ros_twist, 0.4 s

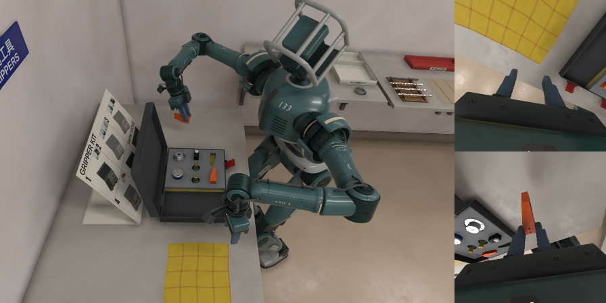R 357 -258 110, -26 22 -94, -66 -76 0, 21. L 455 331 152, 0 0 -100, -18 -98 0, 50. Base. Camera 762 738 999, -38 -60 -71, -89 45 9

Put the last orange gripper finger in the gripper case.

right_twist: {linear: {x: -0.033, y: 0.091, z: -0.001}, angular: {x: -0.01, y: -0.01, z: 0.66}}
right_gripper: {position: 0.013}
left_twist: {linear: {x: 0.000, y: 0.000, z: 0.000}, angular: {x: 0.00, y: 0.00, z: 0.00}}
left_gripper: {position: 0.050}
cmd_vel: {linear: {x: 0.000, y: 0.000}, angular: {z: 0.000}}
